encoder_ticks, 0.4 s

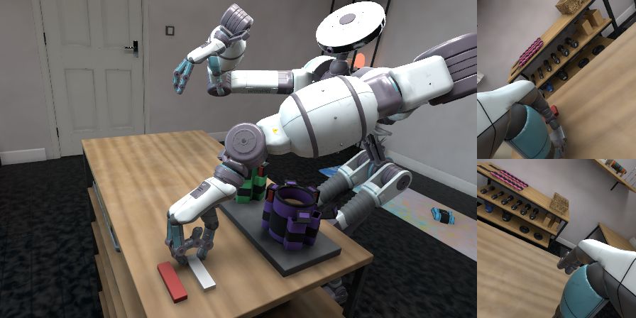R joints 118 21 -52 108 52 -115 64, 732 19 259, 0 0 -100, 100 0 0, 119, tips 21 -13 152, 30 130 154, 6 130 155. L joints -16 126 28 88 76 -39 50, 856 549 20, -3 17 -99, -98 -20 0, 7, tips 22 -40 151, 23 -81 153, 9 -54 88. Torso joints 282. Camera 980 1054 463, -34 -86 -39, -94 33 10
3389,2289,1452,3281,2640,739,2777,119,21,-13,152,30,130,154,6,130,155,1868,3482,2368,3048,2914,1599,2613,7,22,-40,151,23,-81,153,9,-54,88,282

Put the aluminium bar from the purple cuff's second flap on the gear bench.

3389,2289,1452,3280,2640,739,2777,119,21,-13,152,30,130,154,6,130,155,1868,3482,2368,3047,2915,1599,2612,16,21,-34,153,22,-87,154,9,-55,82,282
